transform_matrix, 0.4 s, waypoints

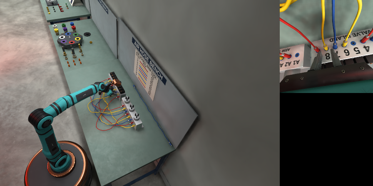R 788 133 81, 66 -13 -74, 20 98 0, 28. Base. Camera 204 -811 1450, 45 45 -77, 78 -62 9
matrix: -0.728 0.197 0.657 0.788 0.147 0.980 -0.131 0.133 -0.670 0.001 -0.743 0.081; gripper: 0.028
base: 0.000 0.000 0.000

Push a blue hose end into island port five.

matrix: -0.741 -0.072 0.667 0.787 -0.064 0.997 0.037 0.138 -0.668 -0.015 -0.744 0.171; gripper: 0.049
